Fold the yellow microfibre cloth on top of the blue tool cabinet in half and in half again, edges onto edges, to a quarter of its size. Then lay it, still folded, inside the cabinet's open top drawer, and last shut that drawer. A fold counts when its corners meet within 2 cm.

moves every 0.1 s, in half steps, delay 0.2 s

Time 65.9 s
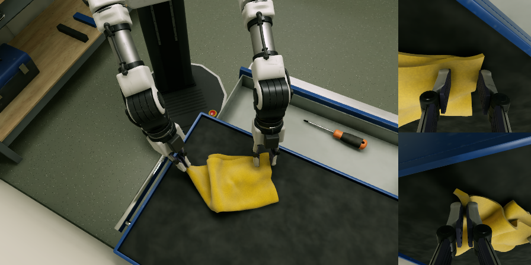C561 R480688331529593476566499575004e437600409 L534694335502595469600500508032e524620428

L499500506
hold
L499496506498500503500
L499488506499500509500
L499484506497500517500
L496486507498502524500
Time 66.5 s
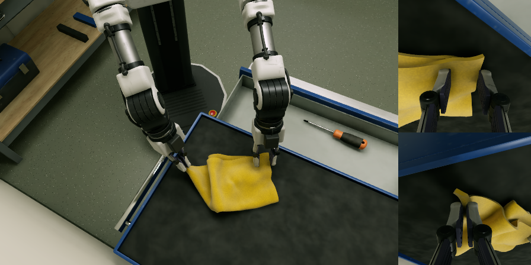C561 R480688331529593476566499575004e437600409 L534694335502595469600501508032e525620428

L493488508497502529500
L491490508497500529500
L489494507498500524500
L492496507499500518500
L494498506500500512500
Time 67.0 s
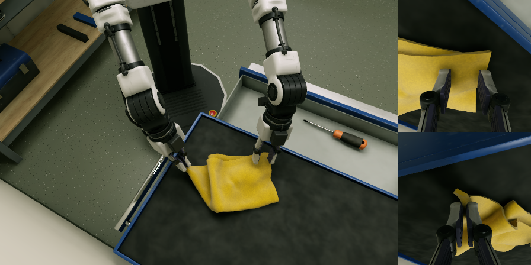C561 R480688331529593476566499575004e437599409 L533691336484593468598520508032e530618429

L496498507
hold
hold
hold
L500500504
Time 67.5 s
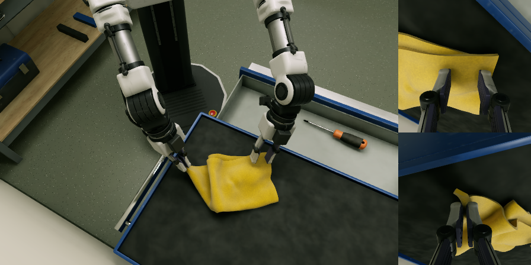C561 R480688331529593476566499575004e437599409 L532691336475591467595529508032e532619430

L500504504
L499508506
L499510506
L497510505
L499512506
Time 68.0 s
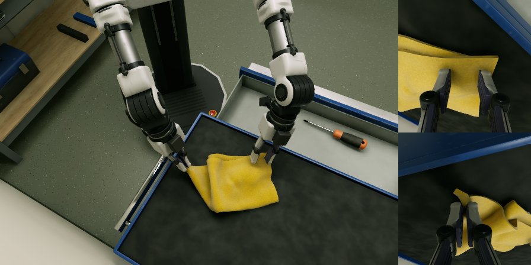C561 R480688331529593476566499575004e437599409 L532692336475591467595529508032e532619429

L500512504
L500514504
L497496505
hold
hold
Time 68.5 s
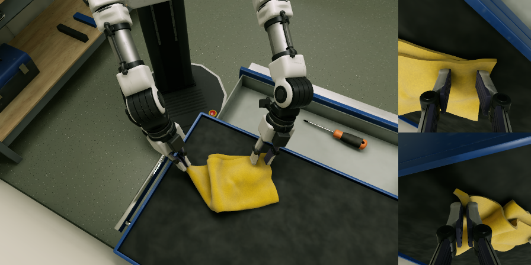C561 R480688331529593475566499575004e437599409 L532694336476591467596528508031e532621429

hold
hold
hold
L517500510
L537502516
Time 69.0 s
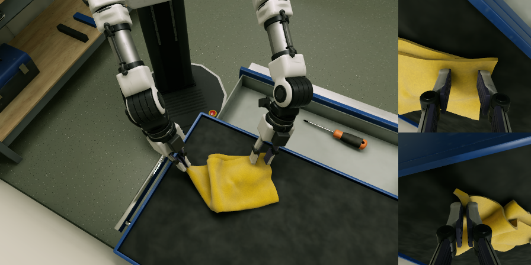C561 R480688331529593476566499575004e437599409 L532693336475591467595529508031e532620429

L550500522
L545498521
L529490514
L509484508499500497500
L501480503501500482500
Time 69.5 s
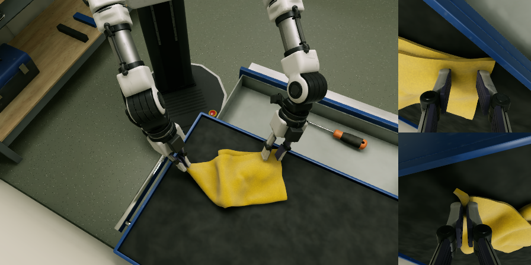C561 R480688331529593476566499575004e437600409 L541693339475591467595529508031e536618431

L501482505503500467500
L501484505503500458500
L502486504502500460500
L501490503503500471500
L500496504501500487500
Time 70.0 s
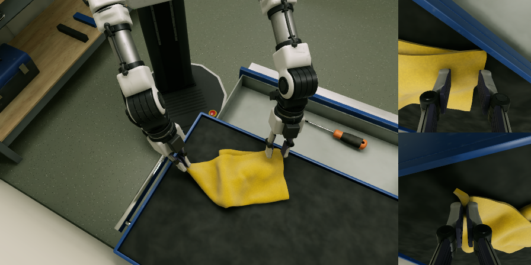C561 R480688331529593476566499575004e437599409 L543690340495595468599508508032e532613431

L500498504
hold
hold
hold
hold
L498498503
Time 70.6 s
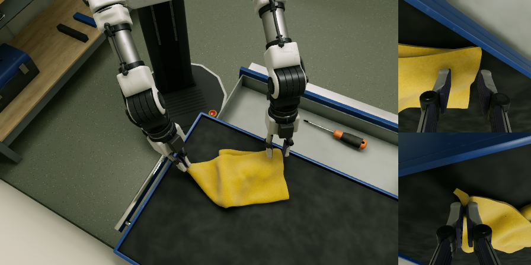C561 R480688331529593476566499575004e437599409 L543689340503595469600499508032e528611431

hold
hold
L498498503
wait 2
L498500503501500503500
L495504501499500506500
L491506499499500509500
L491506499499500511500
L491506499499500509500
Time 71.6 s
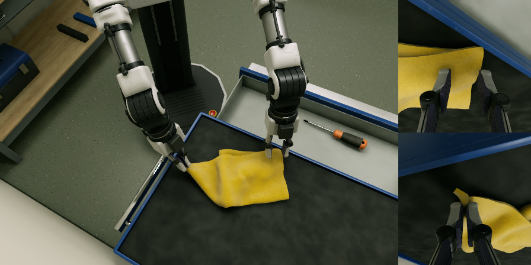C561 R480688331529593476566499575004e437599409 L542690339502595469600501508032e529612431

L495508501499500506500
L496510502
L498510503
L498512503
L500510504
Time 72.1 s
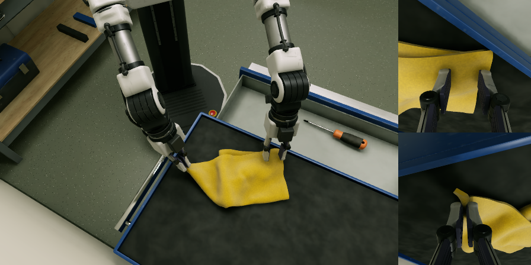C561 R480688331529593476566499575004e437599409 L541692338496595469599507508032e530615430

L500512504
L499512506
L499514506
L500498504
hold
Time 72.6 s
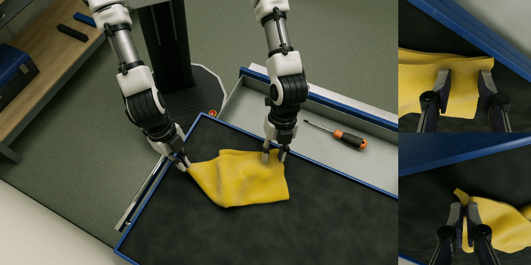C561 R480688331529593476566499575004e437599409 L541694338496595468599507508032e530617430

hold
hold
hold
hold
L499502506
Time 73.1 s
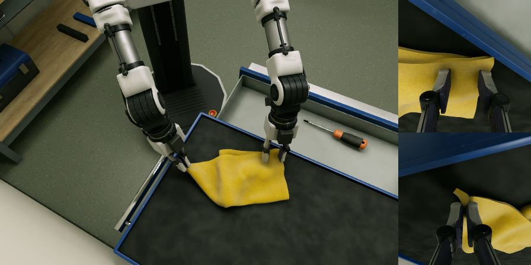C561 R480688331529593476566499575004e437600409 L541694338495595468599507508032e530617430

L499502506500500500490
L499502506
L499504506
hold
hold
L498504503501500498490
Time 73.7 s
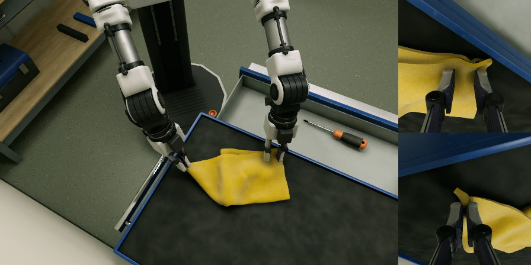C561 R480688331529593476566499575004e437600409 L541694338495595468599508508023e530616430

hold
L500504504500500500497
hold
hold
hold
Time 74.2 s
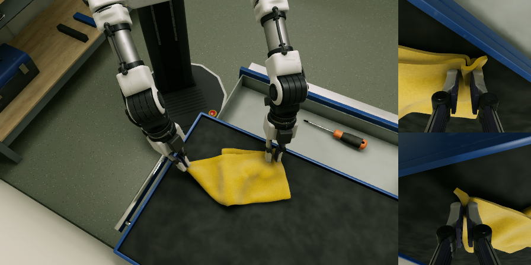C561 R480688331529593476566499575004e437600409 L541694338496595468599507508013e530617430

L500504504501500498494
L500506504501500498494
hold
hold
hold
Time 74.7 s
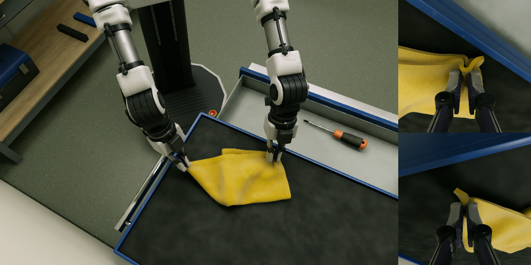C561 R480688331529593476566499575004e437600409 L541694338496595468599507508008e530617430

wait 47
R499494502 L500498504
R499490502 L500490504
R499484502 L498482503
R500480504 L497472505
R500476507500502500500 L495462504499502497500
R502472508 L495454504499502495500
R502470508499504502500 L495450504498500492500
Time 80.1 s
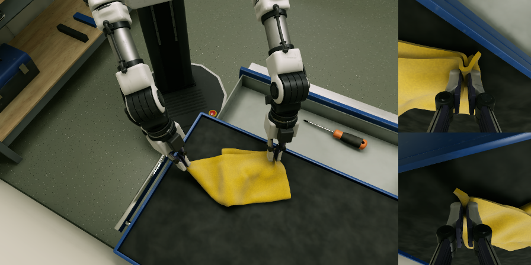C561 R480686331529593476566499575004e437598410 L541692338496595469599507508007e530615430

R504470509499506502500 L493450505496500491500
R502474508 L494458503497500494500
R502482508 L495470504499500495500
R500490504 L498486503
L498494503
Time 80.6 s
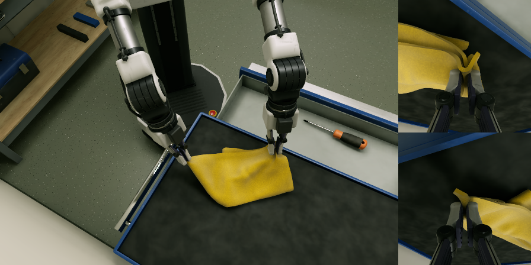C561 R481679332527593474569500572004e438594413 L540680338501594467600501507007e527607432

hold
R499498502
hold
R503500502 L505500503
R512504500500502500500 L517508498498500499500
R524510498 L532516493
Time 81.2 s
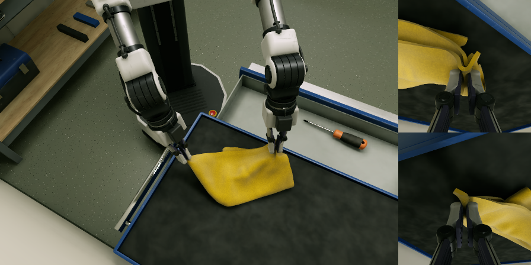C561 R481678332527593474569500573004e438593413 L539679338502594467600500507007e526606432

R533514496 L543522490
R533520496498500499500 L544530491497500501500
R527524497 L535540495
R516524500 L520540498
R503518502 L506530501
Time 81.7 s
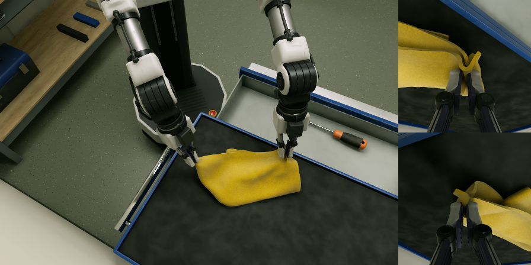C561 R487681331527593474569500572004e441599412 L547683336502594466600500507007e532614431

R498510503 L500518504
hold
R498500503
hold
hold
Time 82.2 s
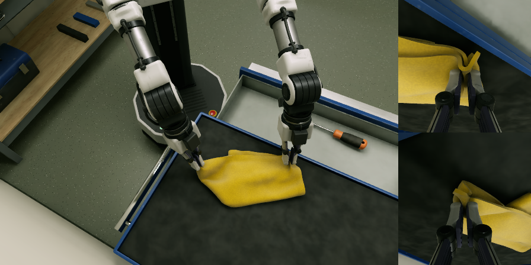C561 R489685331527593474569500572004e442602411 L550691335502594466600500507007e534620430

L497500505
L494502506
L492506507
L490506506
L490508506
L491508504
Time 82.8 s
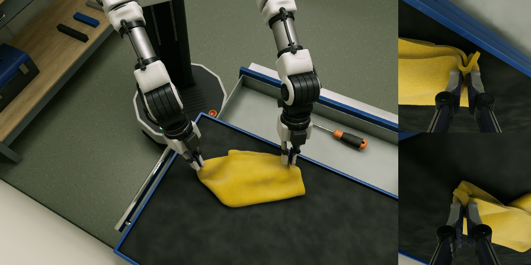C561 R489685330527593474569500572004e442603411 L550691335502594465600500507007e533620430

L491508504
L494508506
L496510507
L499510506
L499512506
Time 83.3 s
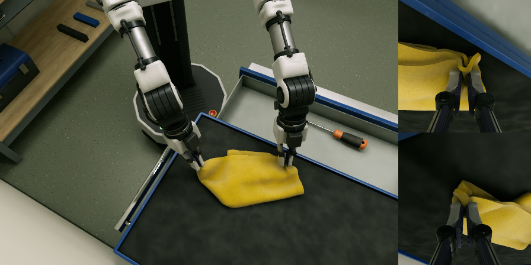C561 R489685330527593474569500572004e442603411 L548694335502594465600500507007e532621429

L499516506
L500498504
hold
hold
hold
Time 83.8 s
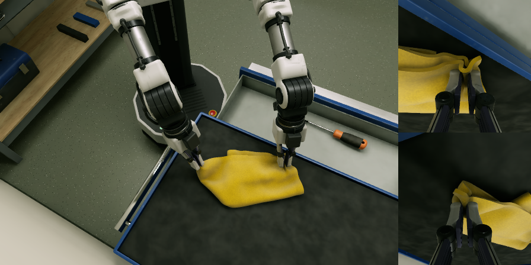C561 R489685331527593474569500572004e442603410 L548694335502594465600500507007e532622429

hold
hold
L499500506500498500507
hold
L497500505
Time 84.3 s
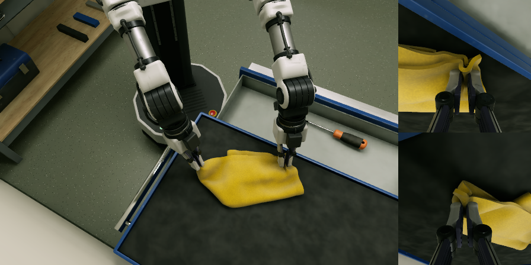C561 R489685331527593474569500572004e442603411 L548694334502594465600500507007e532622429

hold
L497502505500500500509
hold
hold
hold
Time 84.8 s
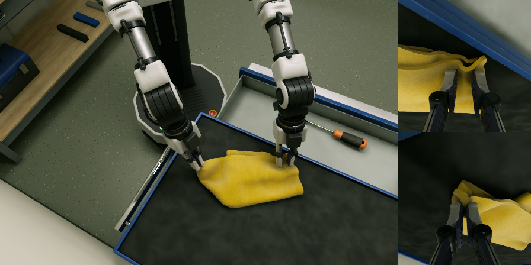C561 R489685330527593474569500572004e442603411 L548694335503594465600500508022e532622429

L499500506500500500509
L499502506
hold
hold
hold
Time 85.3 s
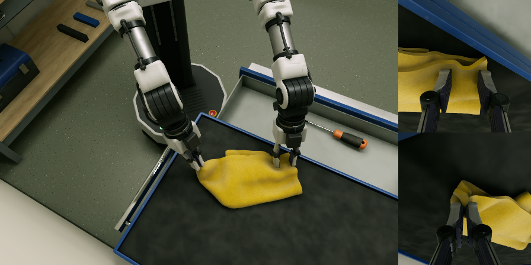C561 R489685330527593474569500572004e442603411 L548695335503594465600500508031e532622429

hold
L500496504
L500484504
L500478504500500500493
L503480506
L505488507
L503494506
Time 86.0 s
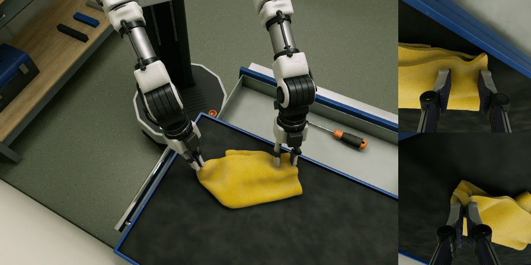C561 R489685330527593474569500572004e442603411 L548693334502594465600500508028e532621429

hold
hold
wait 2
L497500505
L499504506
L499508506
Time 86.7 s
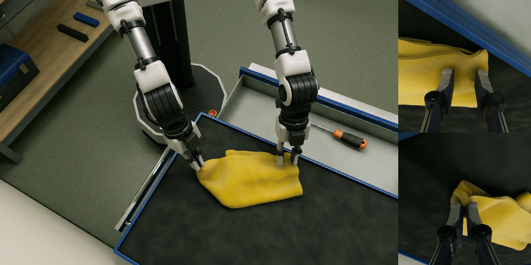C561 R489685330527593474569500572004e442603411 L549692335502594466600500508024e533620429

L499510506
L497512505
L497512505
L497512505
L499510506
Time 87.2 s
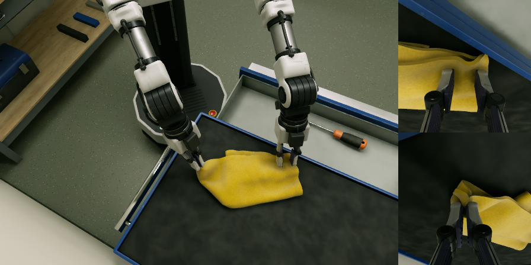C561 R489685330527593474569500572004e442603411 L549694335502594466600500508024e533622429

L499498506
hold
hold
hold
hold
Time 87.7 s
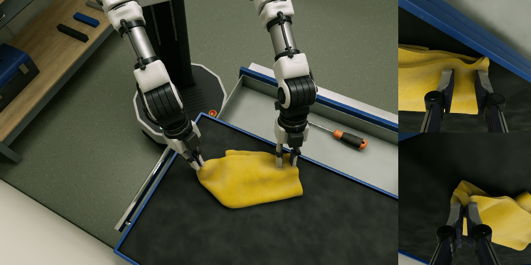C561 R489685330527593474569500572004e442603410 L549694335502594465600500508024e533622429

hold
L498500503500500500492
hold
L499500506
L499500506
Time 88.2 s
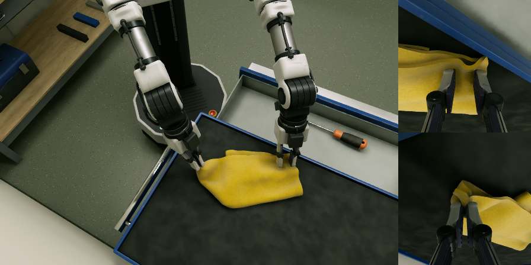C561 R489685330527593474569500572004e442603411 L549694334502594465600500508018e533622429

L499500506498500499492
hold
L499500506500500500495
L499502506
hold
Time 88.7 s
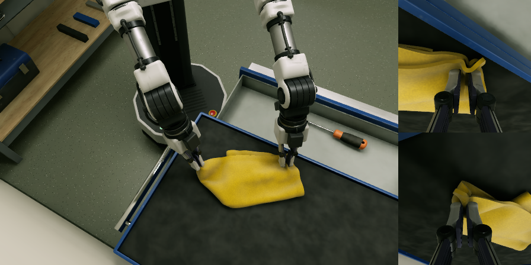C561 R489685330527593474569500572004e442603411 L549694335503594465600500508006e533621429

hold
R498496503 L497494505
R498494503 L497484505
R498490503 L497474505
R498488503 L497462505
R498482503 L497450505
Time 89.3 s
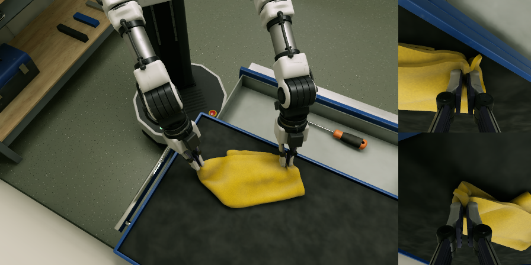C561 R489685330527593474569500572004e442602411 L549694335503594465600500508005e533621429

R498478503 L495444504
R498478503 L495452504
R498486503 L495466504
L497484505
R499498502
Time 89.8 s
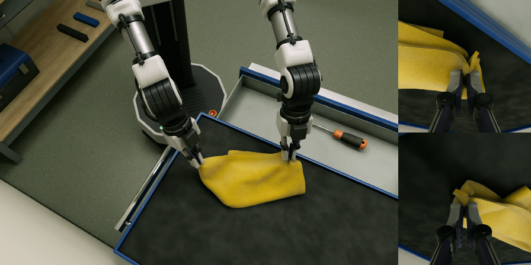C561 R489681331527593474569500572004e442600411 L548683334503594465600500508005e532616430

hold
hold
hold
hold
hold
R497498505 L499498506
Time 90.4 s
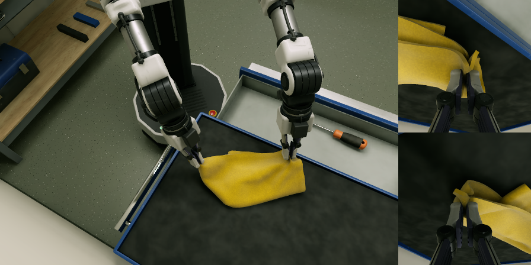C561 R489681330527593474569500572004e442600412 L548681334503594465600500508005e532615430

hold
L498496508
hold
hold
hold
R516488504500496500500
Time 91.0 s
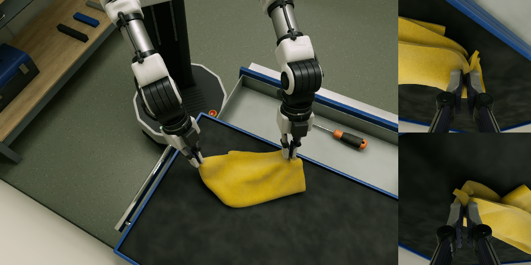C561 R489681331527593474569500572004e442600412 L548681335503594465600500508005e532614431

R535476506500490500500
R555464508500484500500
R567462511500480500500
R576468511499480497500
R577484514497482494500
R573504517494484490500
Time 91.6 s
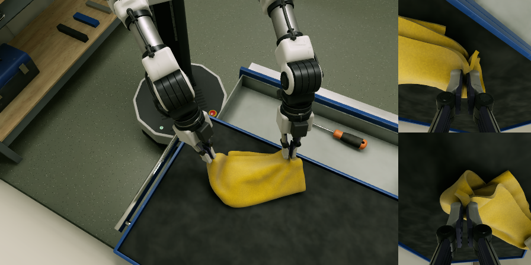C561 R499675332529593477562500578004e446604412 L548681335503594465600500508005e532614431

R565518519493486489500
R541534521494492494500
R513546521498496499500
R493552521502500501500 L497498505
R483552518
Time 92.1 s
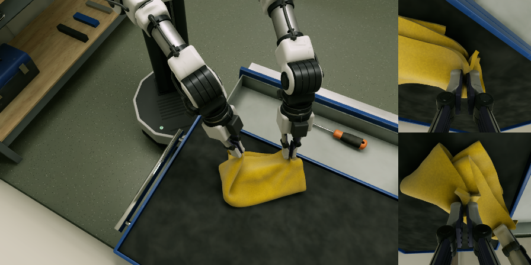C561 R516677335536590477552500585004e452614413 L548681335503594465600500508005e532614431

R485540514501500503500
R489528512
R492512509501500503500
hold
hold
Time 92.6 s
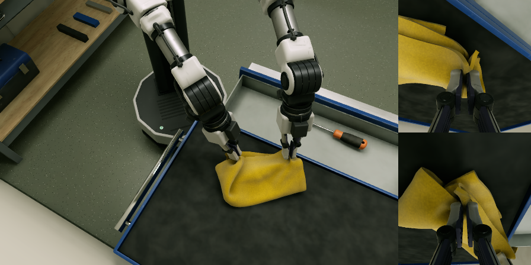C561 R514688338535591478552500585004e453614413 L548681335503594465600500508005e532614431

hold
hold
R489486496
R478472490500502500500
R467456481501504498500
R462450478501506498500
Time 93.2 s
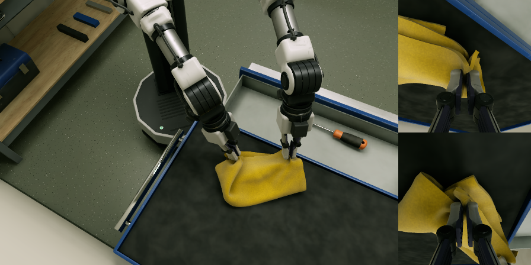C561 R513688338534591478553500585004e453614413 L548681335502594465600500508005e532614431

R459446472501506498500
R458448469500506500500
R460456461496508495500
R462464453493508492500
R466472446488510489500
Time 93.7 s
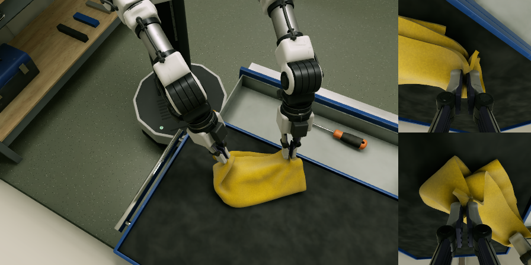C561 R505676331534591478557499582003e447610410 L548681335503594465600500508005e532614431

R473480443485510487500
R500494447477506487500
R528506459472500489500 L499498506
R553518480470496492500
R562522501474494492500
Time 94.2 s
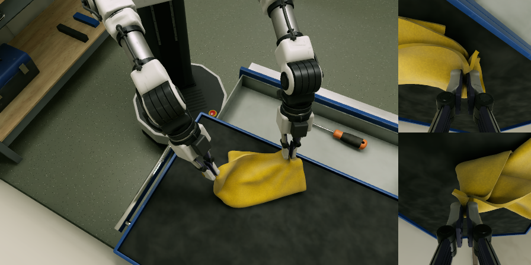C561 R499670317540585466562501578003e441614406 L548681335503594465600500508005e532614431

R562528521484492496500
R555530536495490497500
R546534549504490500500
R536532558510490503500
R515528566518492513500
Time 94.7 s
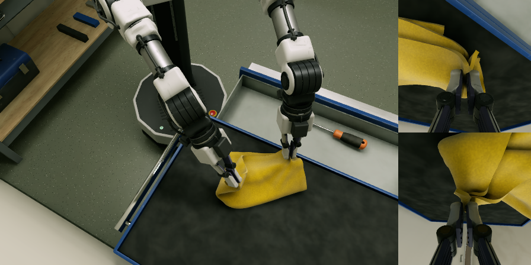C561 R513676316546577456558511581003e447621407 L548681335503594465600500508005e532614431

R497522570528494520500
R488516562527496522500
R486512545521498516500
R489506528
hold
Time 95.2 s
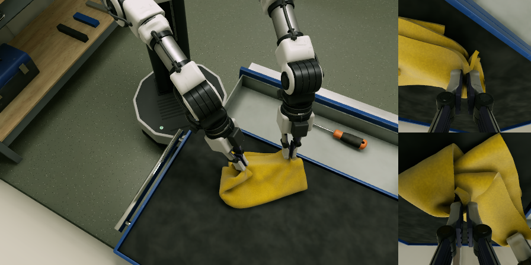C561 R517683330540587471553504585003e452621410 L548681335502594465600500508005e532614431

hold
hold
hold
hold
R493498508
hold
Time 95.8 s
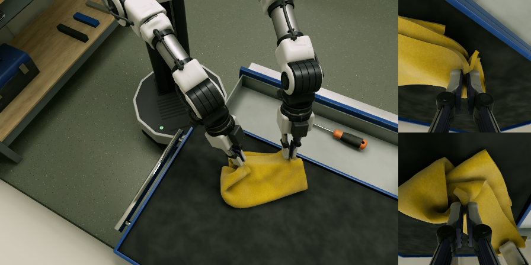C561 R517684332537590475552502585003e452621411 L548681335503594465600500508005e532614431

hold
hold
hold
R486504524505490503500
R478510543508482507500
R474520550509480508500
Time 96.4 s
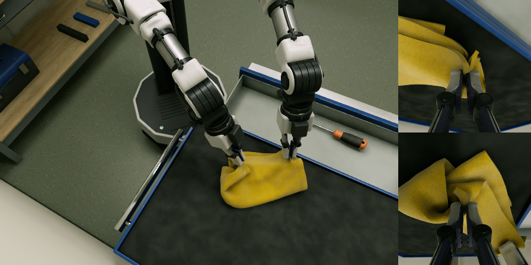C561 R516684333537590475552502585003e452620411 L548681335503594465600500508005e532614431

R480526544508482509500
R487522527506488506500
hold
hold
hold
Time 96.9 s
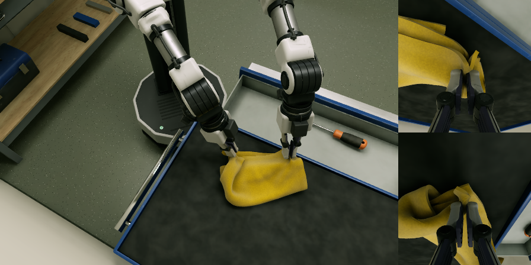C561 R512689341534593485540500592003e452614413 L548681335503594465600500508005e532614431

hold
hold
hold
R499498502
hold
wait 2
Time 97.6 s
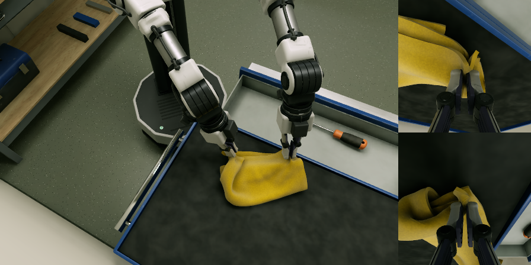C561 R512689341534593486540500592003e452615412 L548681335503594465600500508005e532614431

R497502505
R497506505
R497510505
R498510503
R498510503
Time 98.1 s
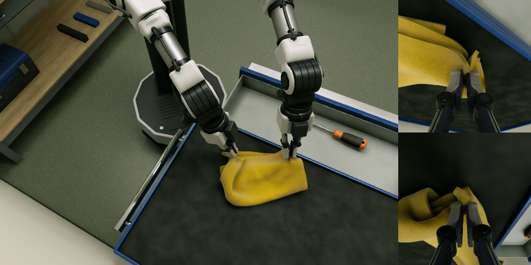C561 R512690341534593486540500592003e452615412 L548681335503594465600500508005e532614431

R497510505
R495512504
R497512505
R498512503
R497514505
